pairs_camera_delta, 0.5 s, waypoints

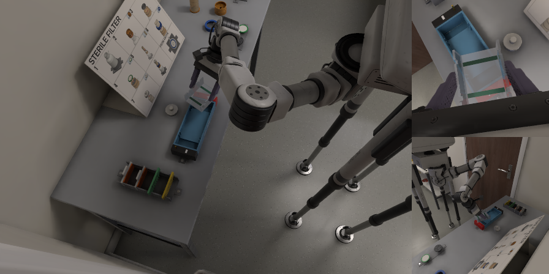R -13 -160 1048, -35 78 52, -77 -56 32, 77. Base. Camera 1778, -4 -45 -89

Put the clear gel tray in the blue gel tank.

position x=-25 y=+75 z=-13 rotation rx=-1.3 ry=-8.7 rz=-16.9 grip=-10 | base forward=+0 left=+0 turn_left=+0.0
